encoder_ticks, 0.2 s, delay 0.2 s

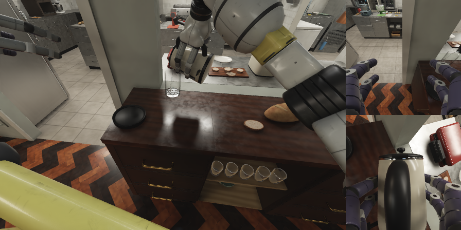R joints 95 -11 -56 50 -120 98 -114, 879 171 1145, 34 17 -92, 93 -22 30, 120, tips 29 -77 235, 29 68 234, -29 74 235, -29 -83 235. L joints 74 115 -37 132 -90 66 -53, 511 707 1282, 83 14 -55, 17 -99 0, 170, tips 29 98 234, 29 -97 235, -29 -97 235, -29 98 234. Torso joints 568. Camera 150 26 1439, 70 23 -68, 31 -95 0
3127,1922,1408,2621,679,3166,748,120,29,-77,235,29,68,234,-29,74,235,-29,-83,235,2893,3360,1630,3555,1021,2796,1450,170,29,98,234,29,-97,235,-29,-97,235,-29,98,234,568

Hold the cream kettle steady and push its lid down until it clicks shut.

3134,1916,1408,2609,680,3172,742,105,29,-52,233,29,29,228,-29,34,230,-29,-40,232,2894,3361,1629,3555,1022,2795,1450,170,29,98,234,29,-98,235,-29,-98,235,-29,98,235,568
